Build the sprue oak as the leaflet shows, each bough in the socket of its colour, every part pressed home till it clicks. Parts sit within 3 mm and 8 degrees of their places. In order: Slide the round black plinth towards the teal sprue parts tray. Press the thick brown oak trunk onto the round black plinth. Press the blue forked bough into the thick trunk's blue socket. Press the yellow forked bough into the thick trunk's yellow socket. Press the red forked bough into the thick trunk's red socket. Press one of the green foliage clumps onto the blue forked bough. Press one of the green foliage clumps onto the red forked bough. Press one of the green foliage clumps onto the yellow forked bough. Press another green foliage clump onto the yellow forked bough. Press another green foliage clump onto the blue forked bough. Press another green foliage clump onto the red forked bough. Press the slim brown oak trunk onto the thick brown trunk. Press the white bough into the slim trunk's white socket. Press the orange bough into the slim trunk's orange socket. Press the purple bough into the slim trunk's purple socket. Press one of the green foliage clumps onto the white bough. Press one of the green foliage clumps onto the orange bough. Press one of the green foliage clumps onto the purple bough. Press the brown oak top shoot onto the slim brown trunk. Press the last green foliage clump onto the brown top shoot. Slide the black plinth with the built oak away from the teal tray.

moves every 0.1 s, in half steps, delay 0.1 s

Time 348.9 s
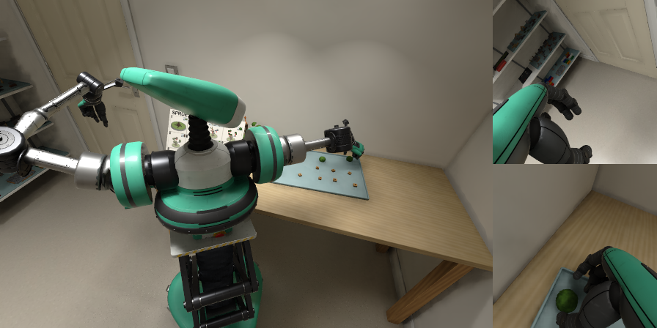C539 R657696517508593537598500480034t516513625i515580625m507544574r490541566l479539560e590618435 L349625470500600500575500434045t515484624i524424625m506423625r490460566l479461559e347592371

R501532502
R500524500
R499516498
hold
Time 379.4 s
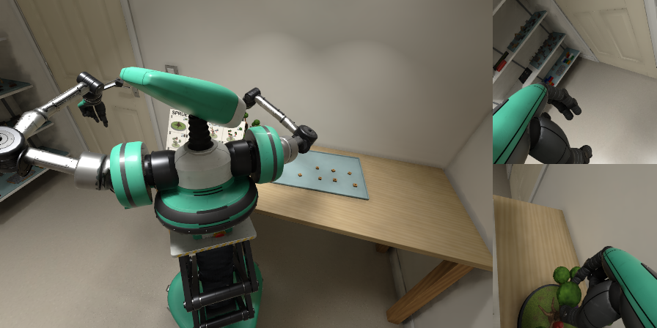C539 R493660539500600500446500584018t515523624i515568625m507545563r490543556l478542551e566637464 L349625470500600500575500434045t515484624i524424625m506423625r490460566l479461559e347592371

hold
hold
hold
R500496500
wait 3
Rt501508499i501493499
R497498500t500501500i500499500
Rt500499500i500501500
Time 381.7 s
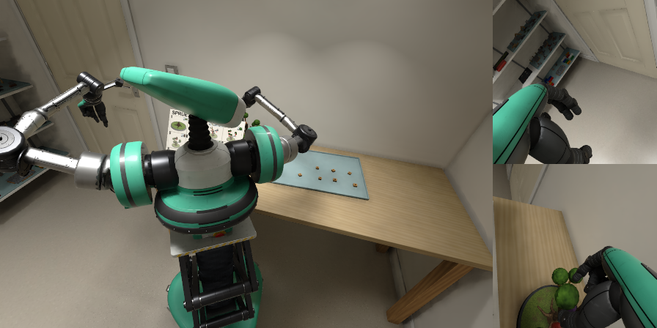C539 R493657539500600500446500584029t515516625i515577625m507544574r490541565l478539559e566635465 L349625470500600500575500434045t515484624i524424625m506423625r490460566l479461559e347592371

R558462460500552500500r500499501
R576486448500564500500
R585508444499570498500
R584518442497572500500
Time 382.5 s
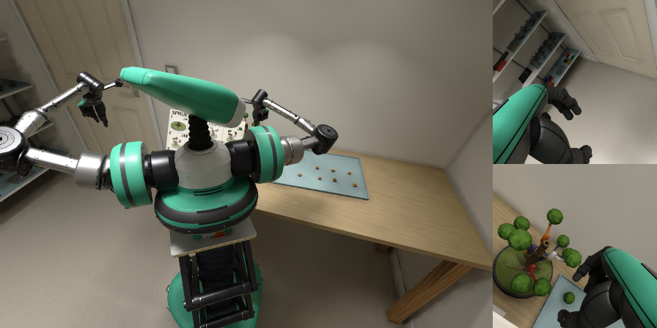C539 R522656520500600501531500595029t515516625i515577625m507544574r490540566l479539560e584626447 L349625470500600500575500434045t515484624i524424625m506423625r490460566l479461559e347592371

R575530449499570498500
R575530449499572498500
R575528449497572500500
R575528449497572500500
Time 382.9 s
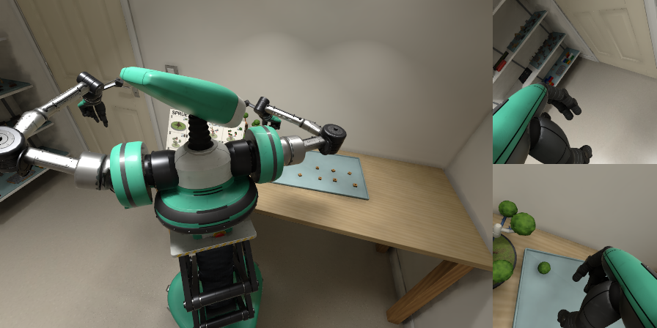C539 R535661511500600501568499573029t515516625i515577625m507544574r490540566l479539560e587622442 L349625470500600500575500434045t515484624i524424625m506423625r490460566l479461559e347592371

R575528449497572500500
R576528448499572498500
R578530447499572498500
R578532444497572500500e509474470
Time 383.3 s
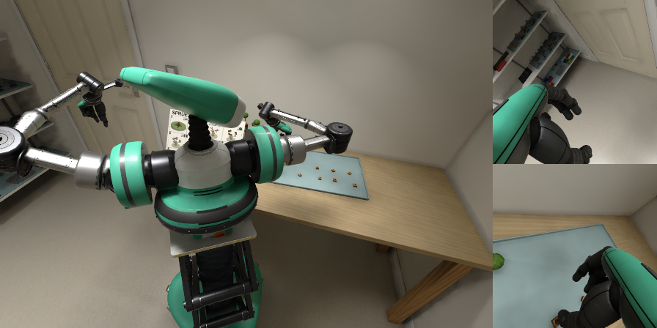C539 R552667500500600500597500525029t515516625i515577625m507544574r490540566l479539560e590614434 L349625470500600500575500434045t515484624i524424625m506423625r490460566l479461559e347592371

R580532443497572500500e509472465
R584530442499572498500
R583530443499568498500
R575526449500558500500
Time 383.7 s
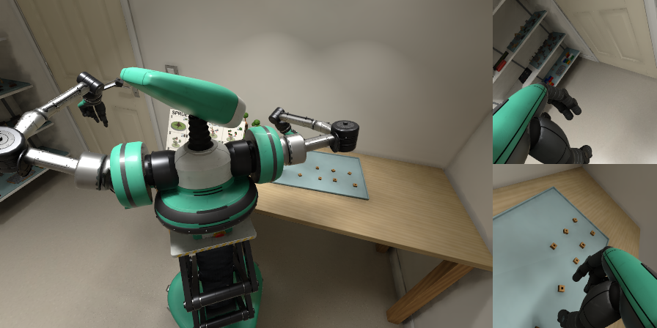C539 R567673489500600500598500481029t515516625i515577625m507544574r490540566l479539560e591609428 L349626470500600500575500434045t515484624i524424625m506423625r490460566l479461559e347592371

R555518463498542501500
R528508481
hold
R500500500499500498500
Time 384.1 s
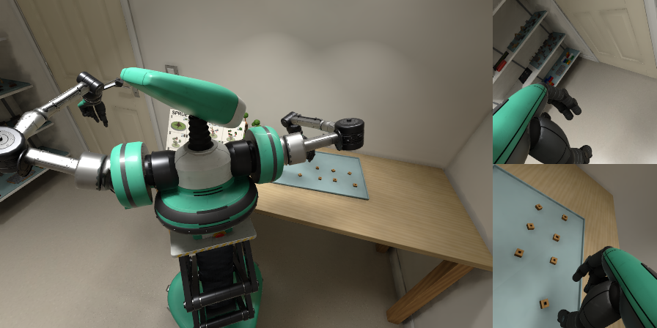C539 R578677482499600500588500452029t515516625i515577625m507544574r490540566l479539560e592604423 L349625470500600500575500434045t515484624i524424625m506423625r490460566l479461559e347592371

hold
hold
B502504500
B507515501
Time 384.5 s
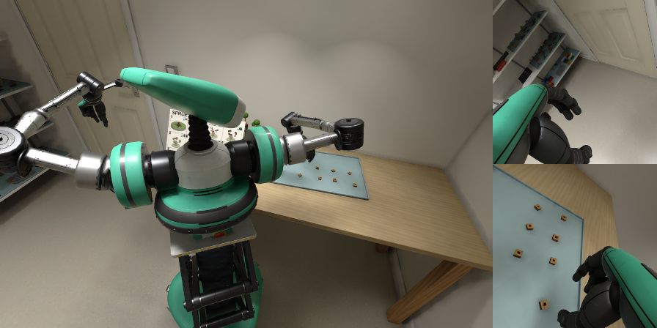C539 R578677482500600499588500452029t515516625i515577625m507544574r490540566l479539560e591604423 L349625470500600500575500434045t515484624i524424625m506423625r490460566l479461559e346592371

B515529501
B521540501
B523545502
B521543502
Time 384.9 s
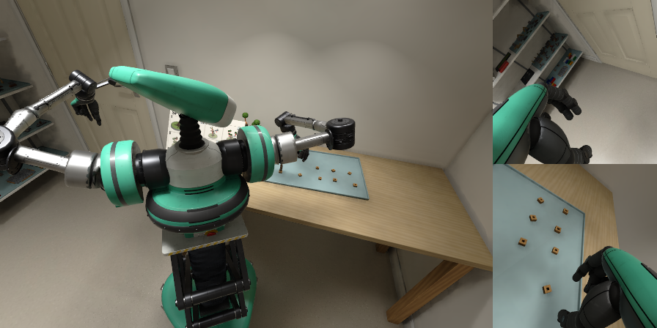C539 R564677485500600499588500452029t515516625i515577625m507544574r490540566l479539560e575604426 L335625472499600500575501434045t515484624i524424625m506423625r490460566l479461559e330592374

B517533501
B509518500
hold
hold
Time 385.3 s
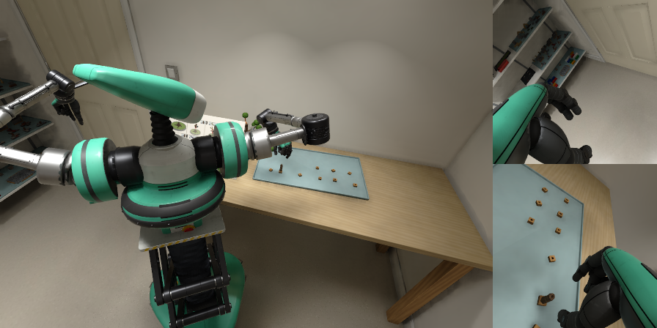C539 R550677487501600499588499453029t515516625i515577625m507544574r490540566l479539560e565604428 L321626474500600500575500434045t515484624i524424625m506423625r490460566l479461559e320592375

hold
hold
hold
hold
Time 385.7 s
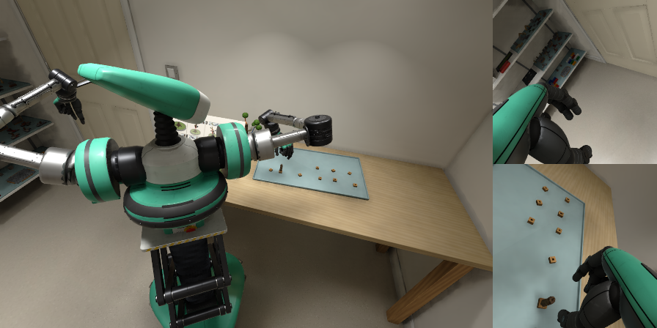C539 R551677487500600499588500453029t515516625i515577625m507544574r490540566l479539560e565604428 L322625474499600500575500434045t515484624i524424625m506423625r490460566l479461559e320592375

hold
hold
hold
hold
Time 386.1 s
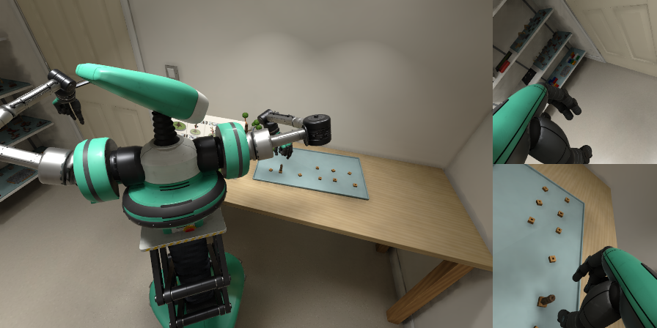C539 R551677487500600499588500453029t515516625i515577625m507544574r490540566l479539560e565604428 L323625474499600500575500434045t515484624i524424625m506423625r490460566l479461559e321592375

R497522500
R497544500
R499550498
R500540500
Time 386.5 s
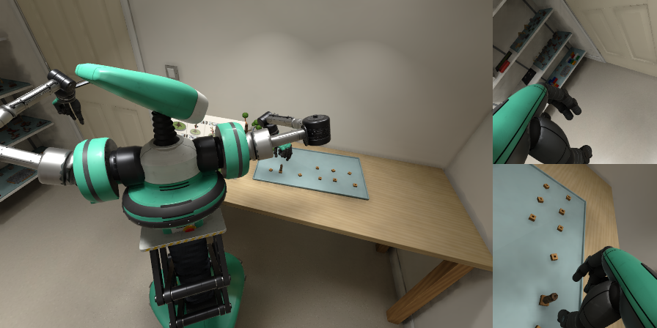C539 R551682487500600499588500453029t515516625i515577625m507544574r490540566l479539560e565605430 L322626474500600500575500434045t515484624i524424625m506423625r490460566l479461559e320592375

R500522500
R500508500
hold
hold
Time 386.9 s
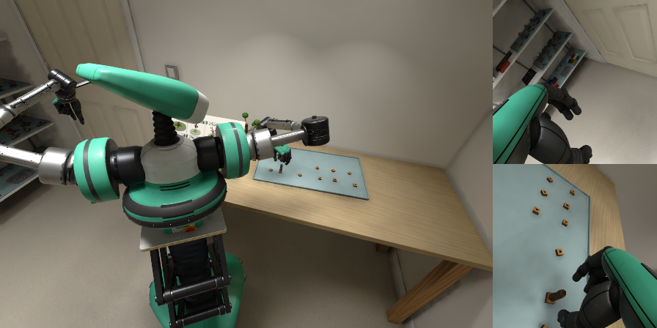C539 R551687487500600499588500453029t515516625i515577625m507544574r490540566l479539560e565607431 L322625474500600500575500434045t515484624i524424625m506423625r490460566l479461559e321592375

R504504499t500503500i500497500
R507512500503500500500t500506500i500495500
R507522500i500495500
R506528501t500505500i500495500
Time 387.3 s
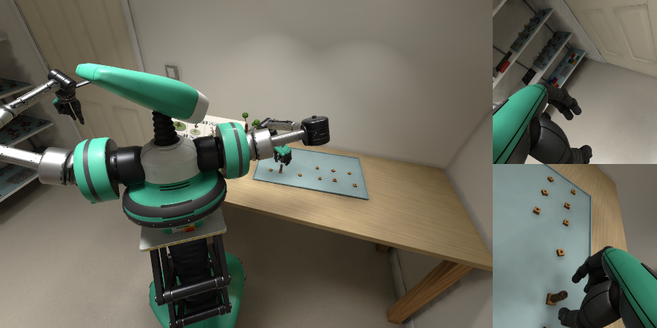C539 R552689487500600500588500453023t515520625i515573625m507544574r490540566l479539560e565607431 L322625474500600500575500434045t515484624i524424625m506423625r490460566l479461559e320592375

R503528500t500505499i500495499
R500524500t501514497i502487497m500500498r500501498l500500498
R500516500t500502499i500497499m499500500r500501500l499500500
R500510500t499497501i499504501r500500501l500500501
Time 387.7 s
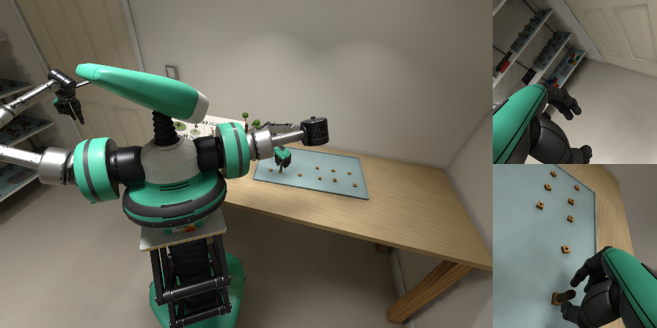C539 R552695487500600500588500453008t516531623i516563624m506544573r490541565l479539559e565609433 L322625474500600500575500434045t515484624i524424625m506423625r490460566l479461559e320592375

R500504500l500500501
R500502500t500497501m500500501
Ri500501500
hold
Rt500505500i500498500
Rt500506500i500496500
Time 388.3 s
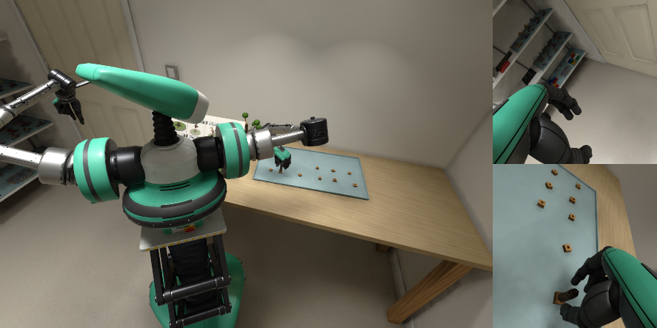C539 R552695487500600500588500453017t515525625i515569625m506544574r490540566l478539560e565609433 L322625474500600500575500434045t515484624i524424625m506423625r490460566l479461559e320592375

R497498500t500506500i500496500
Rt500505500i500496500
Rt500505500i500496500
Rt500505500i500496500
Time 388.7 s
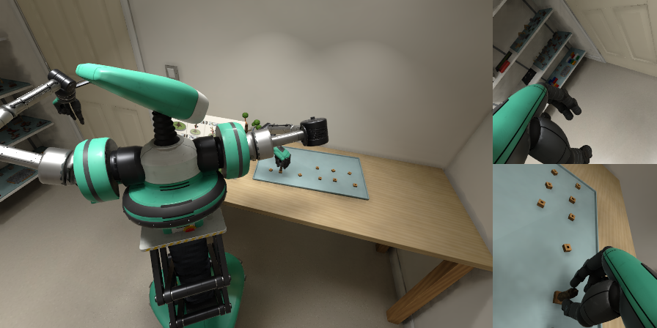C539 R552695487500600500588500453008t515531625i515565625m506544574r490540566l478539560e565609433 L322625474500600500575500434045t515484624i524424625m506423625r490460566l479461559e320592375

Rt500505500i500495500
Rt500505500i500495500
Rt500501500i500499500
Rt501505498i501495498m500500499r500500499l501500499
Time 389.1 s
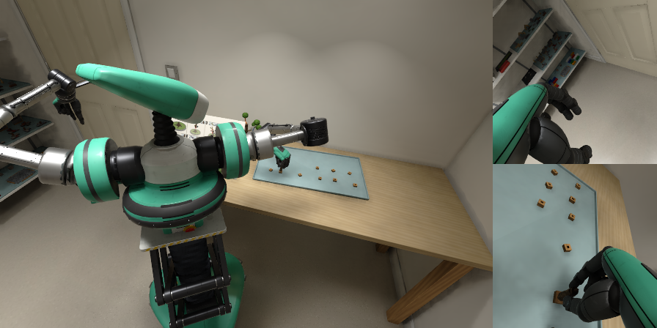C539 R552695487500600500588500453001t515536625i515561626m506544574r490540566l478539560e565609433 L322625474500600500575500434045t515484624i524424625m506423625r490460566l479461559e321592375

Rt501510496i502491497m500500497r500500497l501500497
Rt501512495i502489496
Rm500500497r500500497l501500497
Rm500500497r500500497
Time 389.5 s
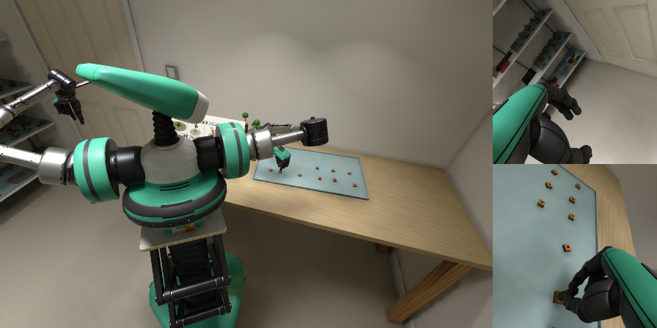C539 R552695487500600500588500453000t515537624i516560625m506544572r490540564l479539557e565609433 L322625474500600500575500434045t515484624i524424625m506423625r490460566l479461559e320592375

Rm500500497r500500497l500500498
Rm500500497r500500497l500500498
hold
R500496500t501511497m500500497r500501497l500501498
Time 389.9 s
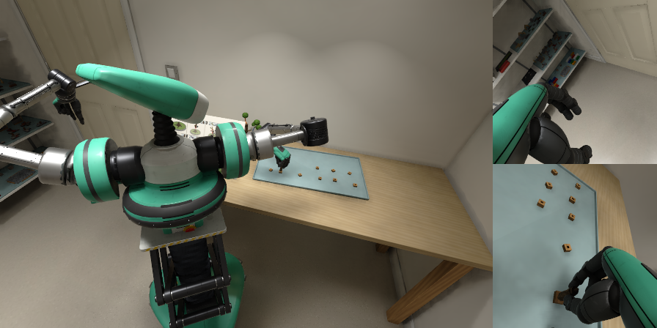C539 R552695487500600500588500453000t515537624i516560625m506544568r490540560l479539554e565609433 L322625474500600500575500434045t515484624i524424625m506423625r490460566l479461559e320592375

R500480500
R500460500500496500500m500500497l500501498
R496440505500472500500m500500497r499501498
R490428510500444500500
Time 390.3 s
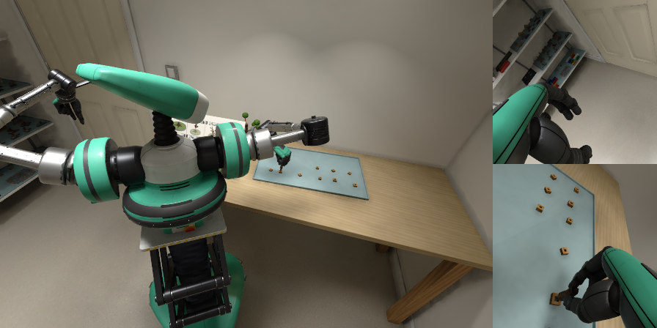C539 R552688488500600501591500459000t515537624i516560625m506544564r490541557l479541552e565606430 L322625474500600500575500434045t515484624i524424625m506423625r490460566l479461559e320592375

R485426519500428500500
R478432527500426500500m500501499r500502499l500501499
R474442535500426500500
R472450539500426500500
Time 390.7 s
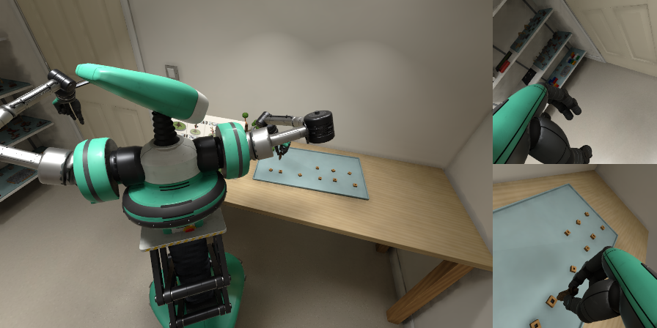C539 R548674493500600500600500510000t515537624i516560625m506545563r490543556l478541551e564597422 L322625474500600500575500434045t515484624i524424625m506423625r490460566l479461559e321592375

R469456542500426500500e498484468
R467460543500426500500
R466466544501426502500
R466470544501426502500
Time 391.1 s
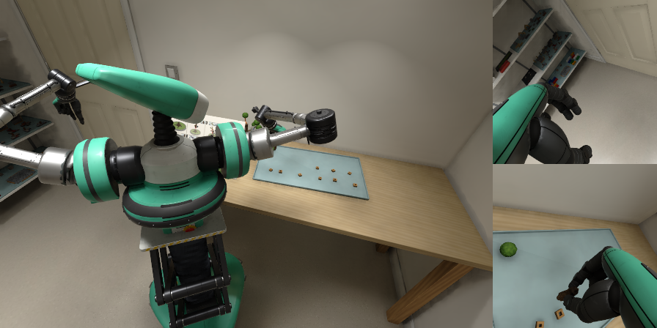C539 R541666502500600500581500559001t515537624i516560625m506545563r490543556l478542551e564594417 L322625474500600500575500434045t515484624i524424625m506423625r490460566l479461559e321592375

R466472544501426502500
R464474545501426502500
R465474547501426502500
R465476547501426502500
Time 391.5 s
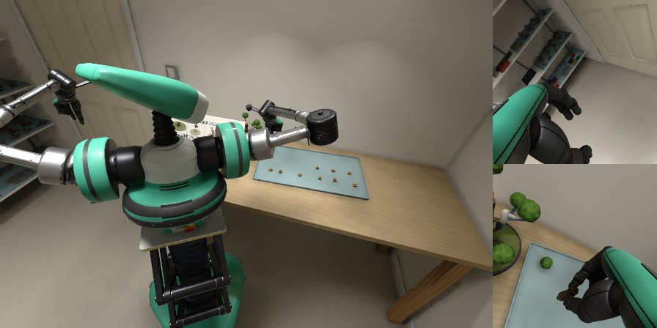C539 R534661511500600499540501591001t515537624i516560625m506545563r490543556l478542551e564594415 L322625474500600500575500434045t515484624i524424625m506423625r490460566l479461559e321592375

R464478548501426502500
R465480550501426502500
R463480551501426502500
R462480549501426502500
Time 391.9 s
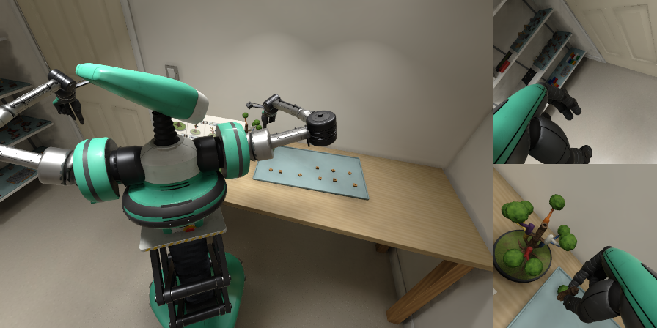C539 R526656521500600499489501599001t515537624i516560625m506545563r490543556l478542551e565599420 L322625474500600500575500434045t515484624i524424625m506423625r490460566l479461559e321592375

R461480550501426502500
R461480550500426500500
R460480553500426500500
R460480553500426500500
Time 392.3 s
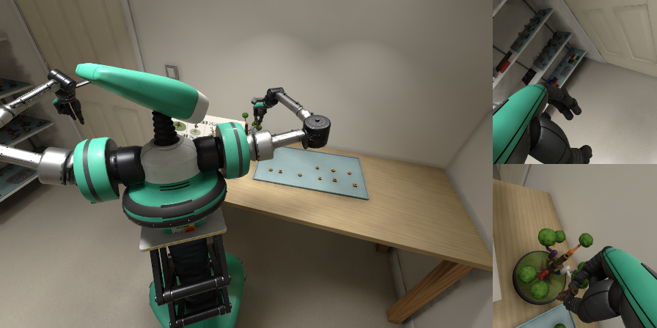C539 R519652530500600499446501584001t515537624i516560625m506545563r490543556l478542551e565607431 L322625474500600500575500434045t515484624i524424625m506423625r490460566l479461559e321592375

R460484556500426500500
R458488557500426500500
R457498559500426500500e414552621
R456508554502430499500
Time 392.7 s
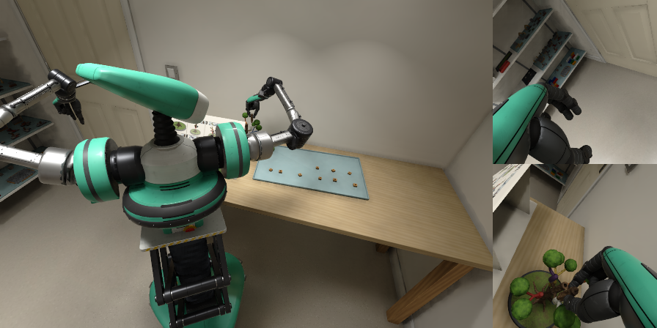C539 R511649541500600499411500546001t515537624i516560625m506545563r490543556l478542551e556624454 L323625474499600500575500434045t515484624i524424625m506423625r490460566l479461559e321592375

R468522537502446499500
R483534518502464499500
R499524506502482499500t502511496
R503510500
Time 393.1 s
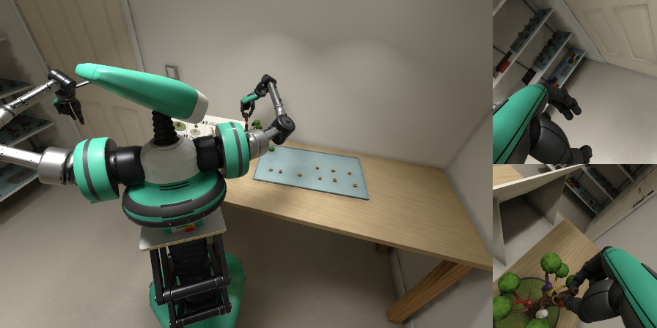C539 R505655548500600500401500512000t515537624i516560625m506545563r490543556l478542551e541629470 L322626474500600500575500434045t515484624i524424625m506423625r490460566l479461559e320592375

hold
hold
hold
R500498500e506486501
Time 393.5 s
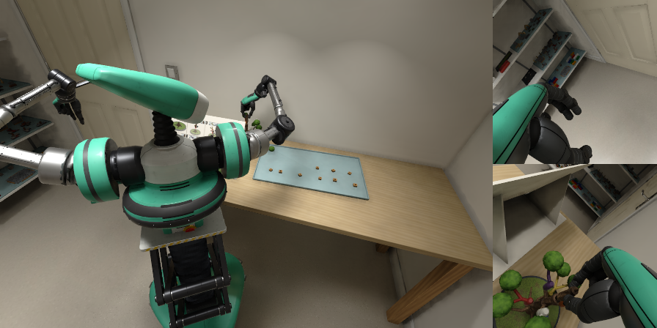C539 R505655548500600500401500511000t516537624i516560625m506545563r490543556l478542551e541629470 L322625474500600500575500434045t515484624i524424625m506423625r490460566l479461559e321592375

R500498500e510474497
Re510472497
Re511470494
Re509472495
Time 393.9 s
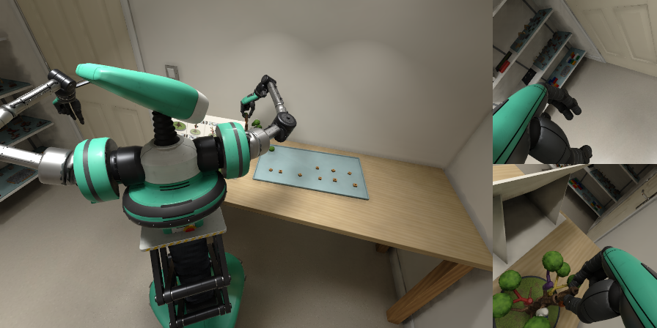C539 R505655548501600500401501511000t516537624i516560625m506545563r490543556l478542551e542625470 L322625474500600500575500434045t515484624i524424625m506423625r490460566l479461559e321592375

Re506472498
Re504476499
Re506468495
Re505468496
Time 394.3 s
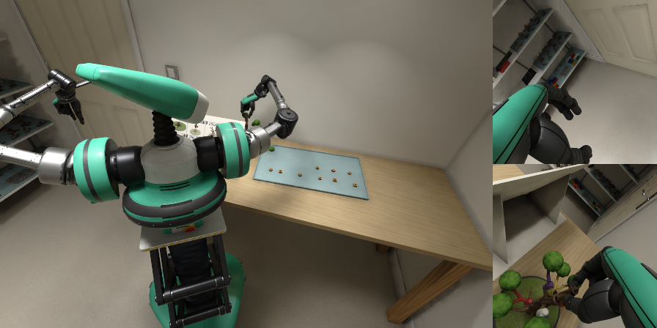C539 R505655548501600500401501512000t516537624i516560625m506545563r490543556l478542551e544620469 L322625474500600500575500434045t515484624i524424625m506423625r490460566l479461559e321592375

Re503472498
Re502474499
Re500474500
hold
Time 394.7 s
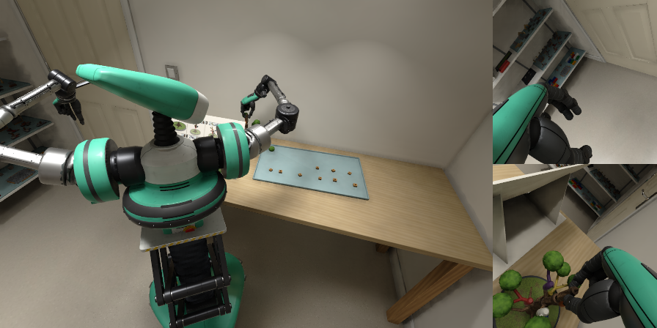C539 R505655548501600500401501512000t516537624i516560625m506545563r490543556l478542551e544614468 L322626474500600500575500434045t515484624i524424625m506423625r490460566l479461559e320592375

hold
hold
hold
R500500500
R502502499499498506500
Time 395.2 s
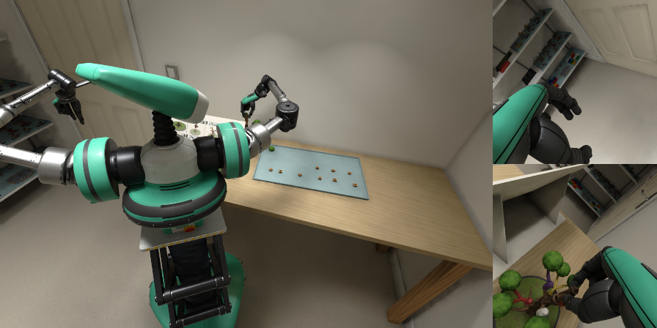C539 R505655548500600500401500512000t516537624i516560625m506545563r490543556l478542551e544612468 L322626474500600500575500434045t515484624i524424625m506423625r490460566l479461559e321592375

R503502500499498508500
R503506500
R498508501500500503500
R498508501
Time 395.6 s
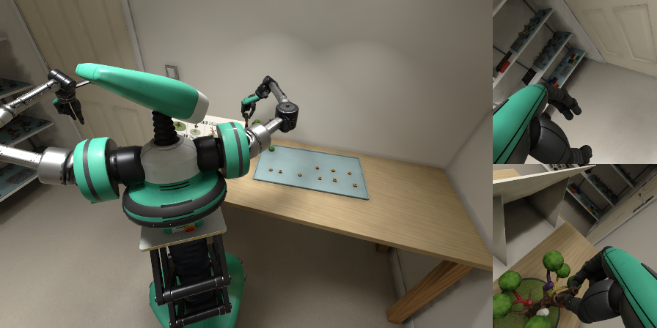C539 R505656548497600499401497511000t516537624i516560625m506545563r490543556l478542551e544612468 L322625474500600500575500434045t515484624i524424625m506423625r490460566l479461559e321592375

R500506500
R500504500
hold
hold
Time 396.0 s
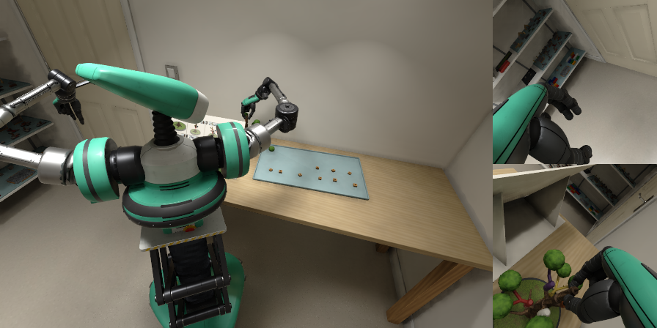C539 R505657548496600499401496511000t516537624i516560625m506545563r490543556l478542551e544613468 L322625474500600500575500434045t515484624i524424625m506423625r490460566l479461559e321592375

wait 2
R500502497
R500504497
R502508499
R500508500
R500508500
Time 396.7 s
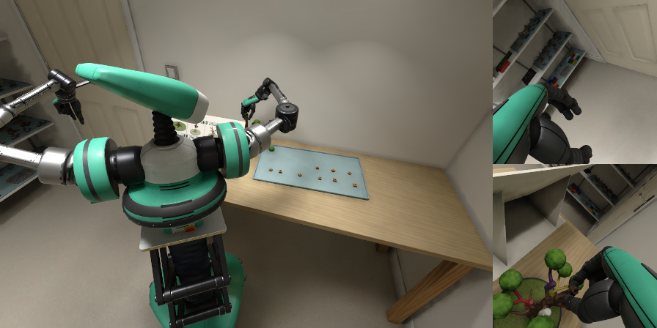C539 R505658548496600499401496511000t516537624i516560625m506545563r490543556l478542551e544613468 L322625474500600500575500434045t515484624i524424625m506423625r490460566l479461559e321592375

R500508500
R502508499
hold
hold
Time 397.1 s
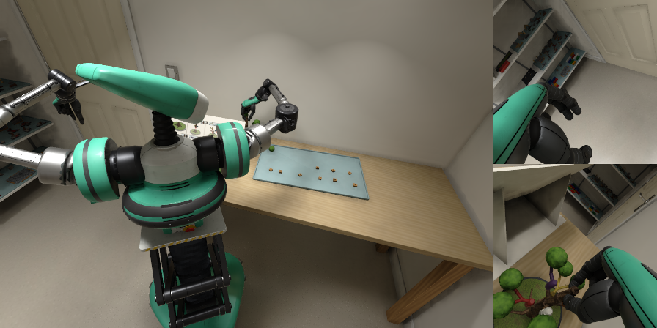C539 R505659548496600500401496511000t516537624i516560625m506545563r490543556l478542551e544614468 L322625474500600500575500434045t515484624i524424625m506423625r490460566l479461559e321592375

hold
R500502500
R500500500
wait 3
R502498499
hold
R500498500
hold
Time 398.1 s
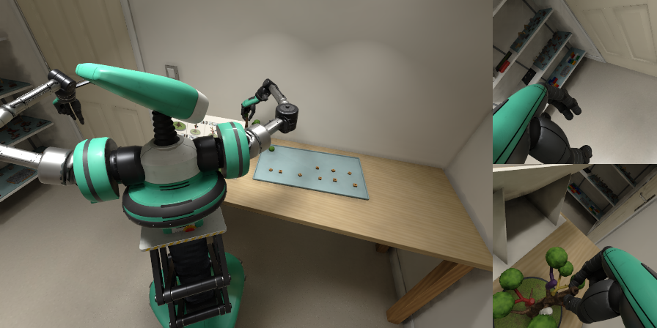C539 R505659548496600499401496511000t516537624i516560625m506545563r490543556l478542551e544614468 L322625474500600500575500434045t515484624i524424625m506423625r490460566l479461559e321592375

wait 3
R499496498
hold
hold
R499498498
R499500498
R497500500
R493500500
R488500504
R484500505500502500500
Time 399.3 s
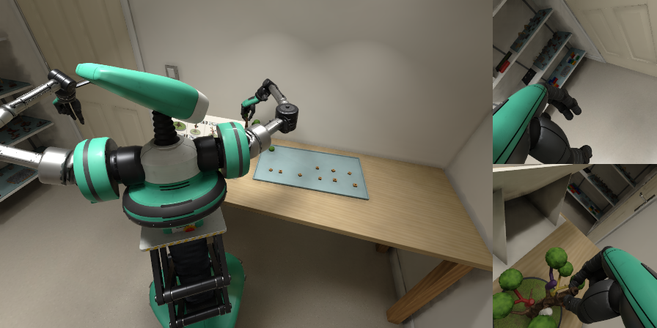C539 R505659548496600499401496511001t516537624i516559625m506545563r490543556l478542551e544614468 L323625474499600500575500434045t515484624i524424625m506423625r490460566l479461559e321592375

R478500507
R473500508500502500500
R478502507
Ri501493498
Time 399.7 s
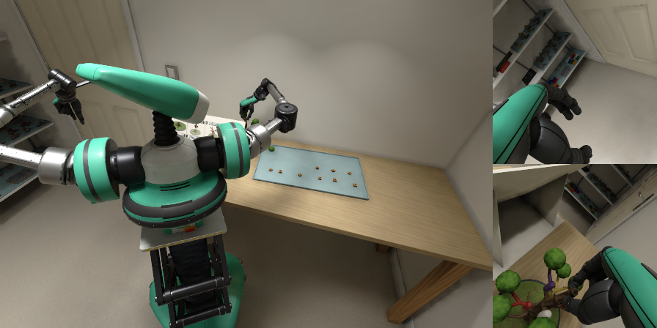C539 R502658549496600499401496512002t516535624i517557624m506545562r490543556l478542551e543614469 L323625473499600500575500434045t515484624i524424625m506423625r490460566l479461559e321592375

hold
hold
R498508501
R502508499
R508508497500498500500
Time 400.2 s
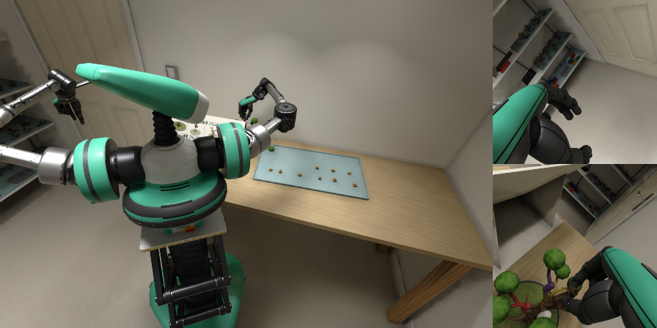C539 R502658549496600499401497513002t516535624i517557624m506545562r490543556l478542551e543614469 L323625473499600500575500434045t515484624i524424625m506423625r490460566l479461559e321592375

R509506495
R509504495
R506502495
R505500496501498502500
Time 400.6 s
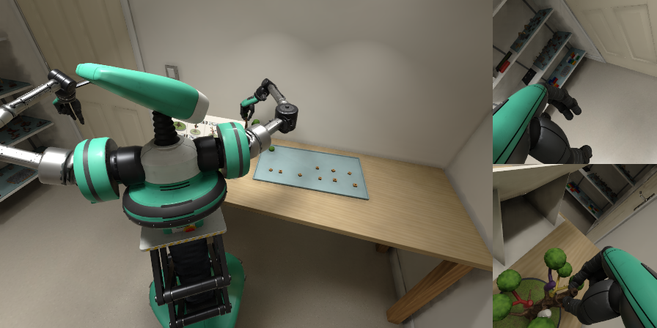C539 R504659549497600499401497512002t516535624i517558625m506545562r490543556l478542551e544614468 L323625474499600500575500434045t515484624i524424625m506423625r490460566l479461559e321592375

R503498498
R503498498
hold
hold
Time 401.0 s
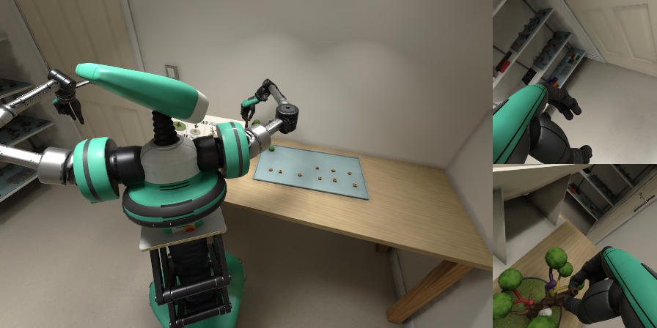C539 R505659548496600500401496511001t516536624i516559625m506545562r490543556l478542551e545614468 L322625474500600500575500434045t515484624i524424625m506423625r490460566l479461559e320592375

hold
Rt501506498i500495498
R502500499t500499500i500499500
Ri500501500
Rt500498500i500501500
Rt500498500i500502500
R500500500t500497500i500502500
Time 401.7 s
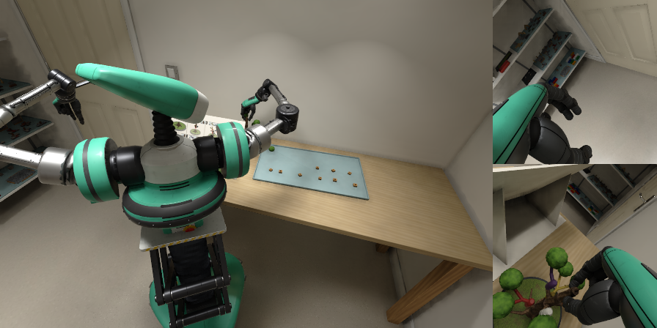C539 R505659548496600500401496511005t515534624i516562625m506545562r490543556l478542551e545614467 L322625474500600500575500434045t515484624i524424625m506423625r490460566l479461559e321592375

Rt500491500i500509500m500499504r500498504l500499503
Rt500486500i500514500m500500505r500499504
Rt500483500i499516500m500500506r500498507l501498506
Ri499510500m500500506l501499503
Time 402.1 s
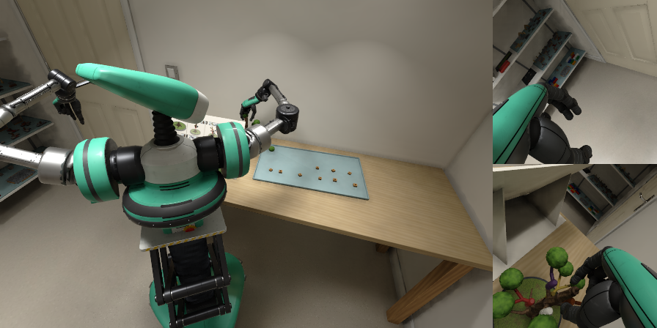C539 R505659548496600500401496511025t515520624i516576625m506545568r490541560l478540555e545614467 L322625474500600500575500434045t515484624i524424625m506423625r490460566l479461559e321592375

Rm500499505r500500503l500500503
Rm500499504r500500502l500500502
Rm500499503r500500502
Rl500500502
Rr500500501l501500501
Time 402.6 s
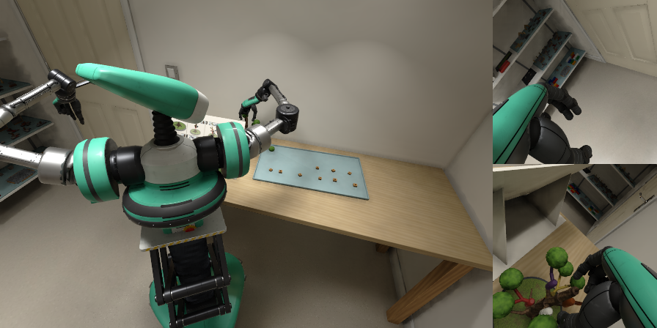C539 R505659548496600500401496511033t515514624i515580625m506543574r490541565l478539558e545614467 L322625474500600500575500434045t515484624i524424625m506423625r490460566l479461559e321592375

Rl501500501
R500490500
R500470500
R514448495500502500500e503480498
R537434486499506498500e513476487
